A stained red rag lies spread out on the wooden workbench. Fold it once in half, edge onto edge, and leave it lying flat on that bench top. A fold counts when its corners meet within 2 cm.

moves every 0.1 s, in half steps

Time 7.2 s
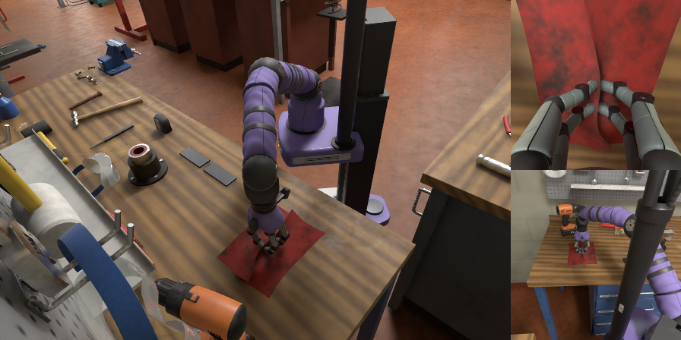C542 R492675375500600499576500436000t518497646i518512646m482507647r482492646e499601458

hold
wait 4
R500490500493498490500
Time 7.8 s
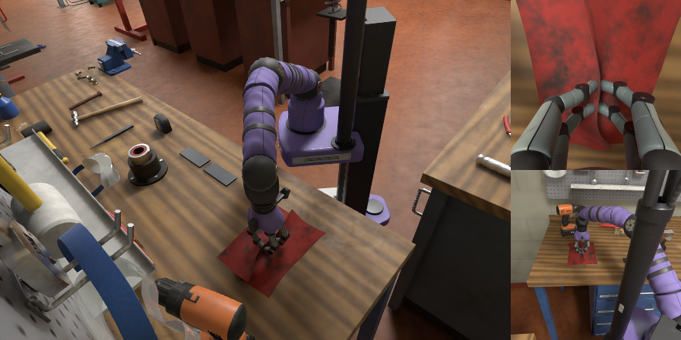C542 R492676375500600499576500436000t518497646i518512646m482507646r482492646e499601458

R499466501485498478500
R496442504480500473500
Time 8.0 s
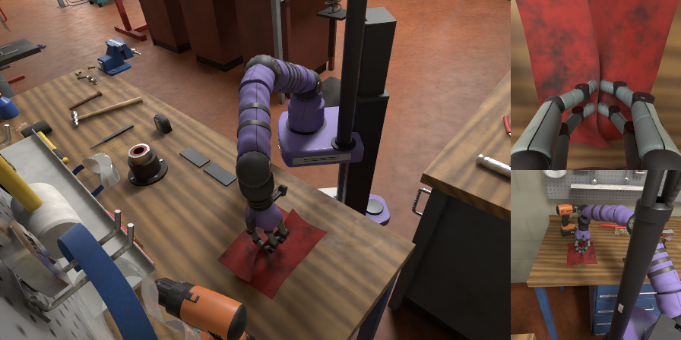C542 R492673375507600494577490436000t518497646i518512646m482507646r482493646e496599461

R497432506479500475500
R485434514488500487500
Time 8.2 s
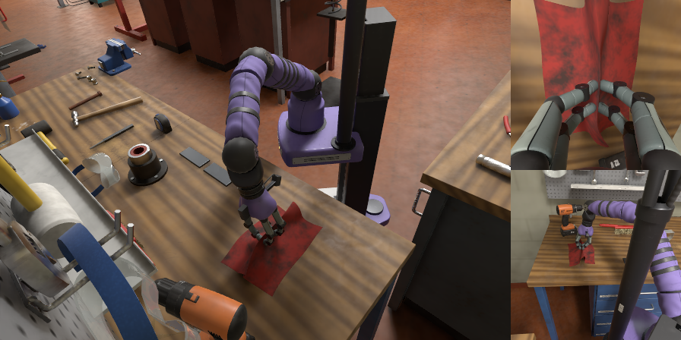C542 R492665375517598486575478437000t518497646i518512646m482507647r482493646e492595466

R471438525497498497500
R458450534503496503500
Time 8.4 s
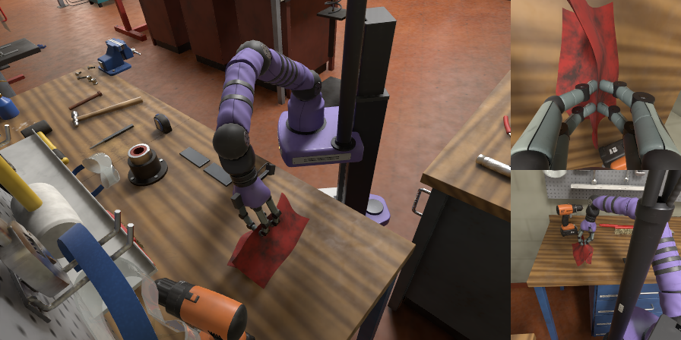C542 R489658378518597485575476438000t518497646i518512646m482507647r482493646e491592470

R446466542504496504500
R439480546503496503500
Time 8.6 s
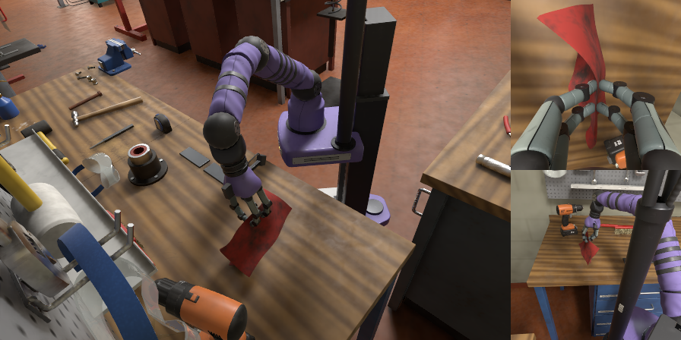C542 R483654383516598486576479439000t518497646i518512646m482507647r482493646e490590473

R439494546503494500500
R444508542500494497500
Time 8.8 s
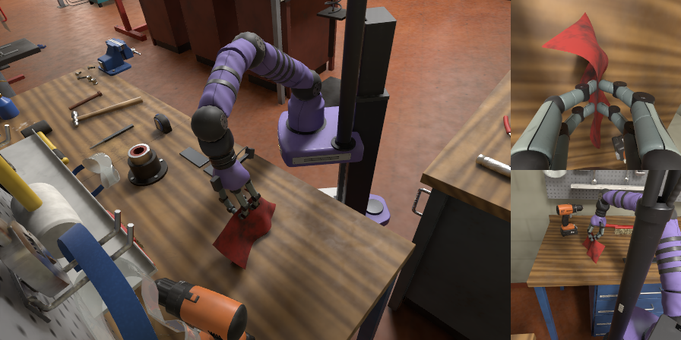C542 R476653388516598487578479441000t518497646i518512646m482507646r482493646e487589476

R454514535497496494500
R464516529495498494500
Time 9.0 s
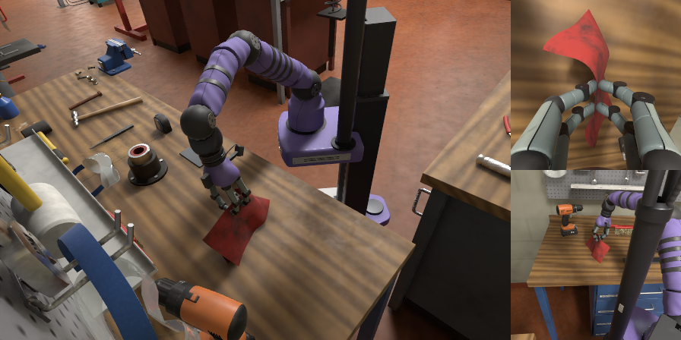C542 R471655392519597487578477442000t518497646i518512646m482507646r482493646e483589480

R474516519496500496500
R486508511
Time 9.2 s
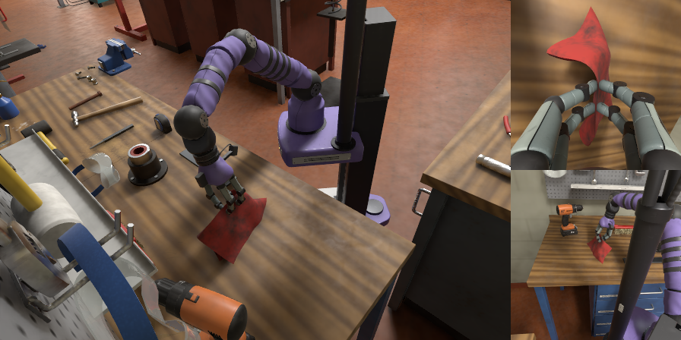C542 R469656394520597485578475443000t518497646i518512646m482507647r482493646e481589482

hold
hold
